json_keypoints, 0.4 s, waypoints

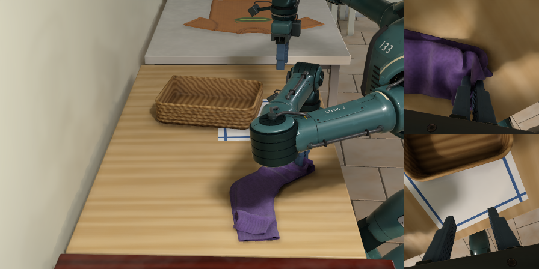R 382 -176 161, 0 0 -100, 0 -100 0, 46. L 287 103 22, 1 1 -100, -61 -79 -1, 5. Base. Camera 138 1476 758, 25 -86 -44, -96 -27 -2
{"right": {"points": [382.9, -175.7, 281.0, 382.5, -142.6, 161.1, 382.4, -208.6, 161.0]}, "left": {"points": [286.2, 101.9, 142.4, 279.3, 92.8, 22.3, 294.6, 112.7, 22.5]}, "base": [0.0, 0.0, 0.000]}

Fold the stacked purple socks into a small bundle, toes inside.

{"right": {"points": [382.7, -175.2, 280.9, 382.3, -142.2, 161.0, 382.2, -208.2, 160.9]}, "left": {"points": [299.3, 118.3, 163.8, 287.6, 103.4, 44.9, 299.5, 119.4, 43.4]}, "base": [0.2, 0.0, 0.000]}
